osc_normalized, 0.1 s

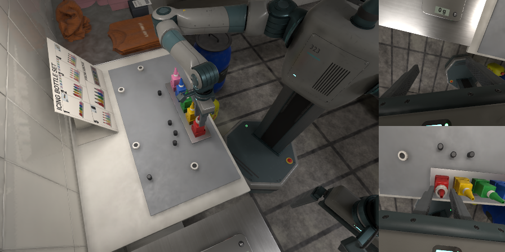R 474 -235 134, 0 0 -100, -41 -91 0, 43. L 551 262 297, 0 0 -100, 0 -100 0, 128. Base. Camera 826 55 876, -35 -35 -87, -73 69 2

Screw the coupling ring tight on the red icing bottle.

[0.001, 0.001, 0.003, -0.001, 0.000, 0.332, 0.33, 0.000, 0.000, 0.000, 0.000, 0.000, 0.000, -1.00, 0.000, 0.000, 0.000]
